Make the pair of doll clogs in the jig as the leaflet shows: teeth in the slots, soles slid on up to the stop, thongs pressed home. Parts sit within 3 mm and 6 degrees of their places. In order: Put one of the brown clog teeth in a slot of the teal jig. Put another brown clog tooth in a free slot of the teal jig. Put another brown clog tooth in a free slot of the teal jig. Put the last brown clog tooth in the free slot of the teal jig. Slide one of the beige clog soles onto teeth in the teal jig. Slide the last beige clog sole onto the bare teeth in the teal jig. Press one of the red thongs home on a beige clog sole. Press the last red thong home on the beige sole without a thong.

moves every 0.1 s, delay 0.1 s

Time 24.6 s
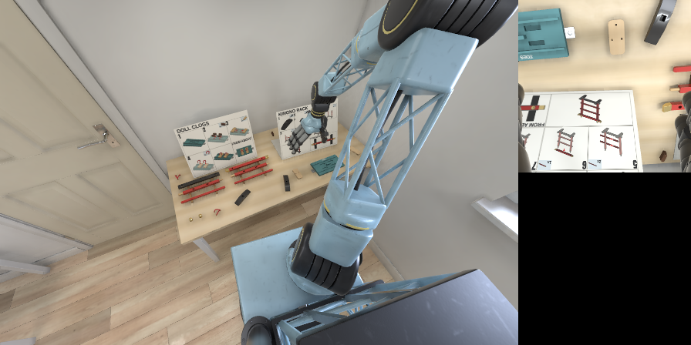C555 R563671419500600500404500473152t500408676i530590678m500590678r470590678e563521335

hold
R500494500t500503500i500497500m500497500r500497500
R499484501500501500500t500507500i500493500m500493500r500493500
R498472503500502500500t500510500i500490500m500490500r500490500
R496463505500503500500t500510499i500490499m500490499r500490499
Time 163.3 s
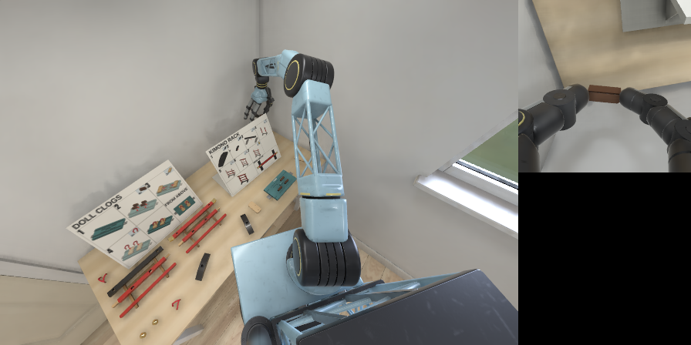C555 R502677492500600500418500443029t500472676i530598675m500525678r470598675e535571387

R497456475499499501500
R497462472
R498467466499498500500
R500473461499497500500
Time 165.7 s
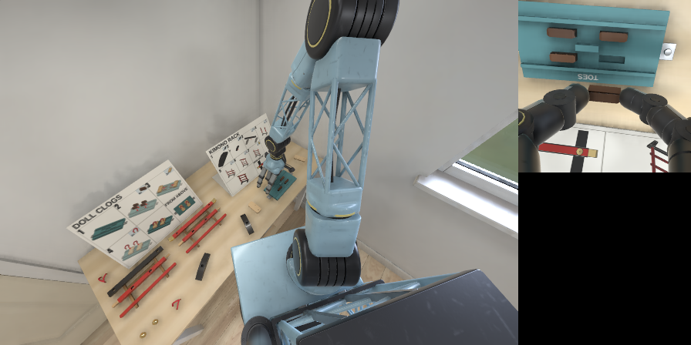C555 R520708391503600504436505423029t500473676i530598675m500525678r470598675e536531353

R503517495
R502511498
R500505499
hold
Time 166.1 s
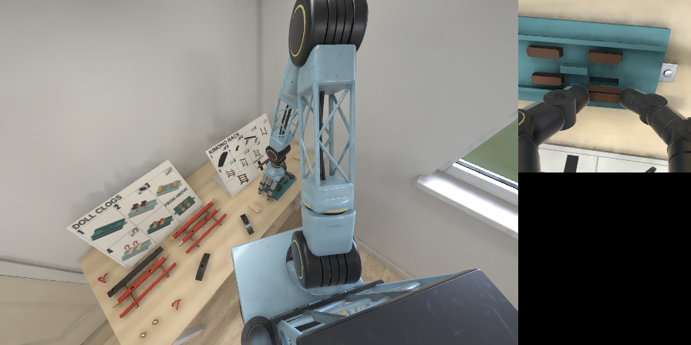C555 R522717388503600504436505423029t500473676i530598675m500525678r470598675e530536358

R500500500500499500500
hold
hold
R502503499501500500500
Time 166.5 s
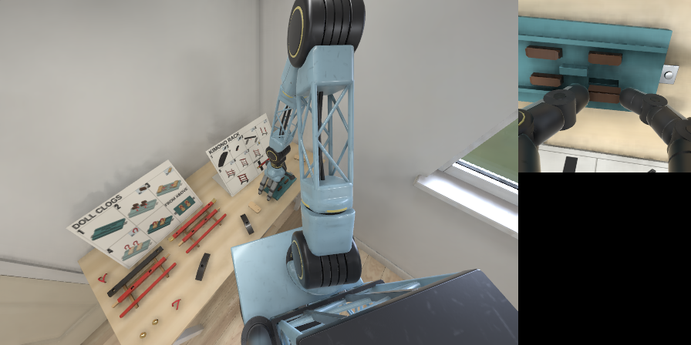C555 R522717388503600504437505422029t500473676i530598675m500525678r470598675e530536358

R504506499502500500500
R503506500502500500500
R502504500
R501502500501501499500
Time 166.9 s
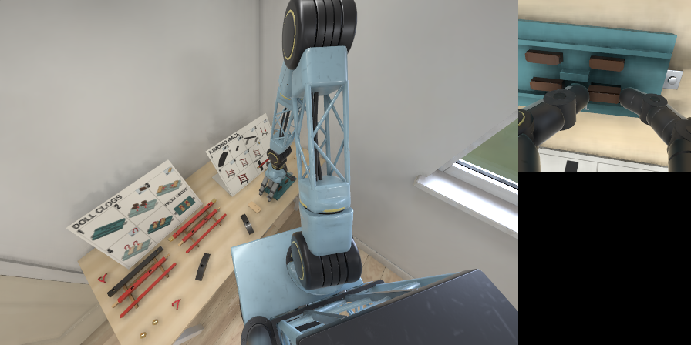C555 R523719388503600506437507423029t500473676i530598675m500525678r470598675e527537359

hold
hold
hold
hold
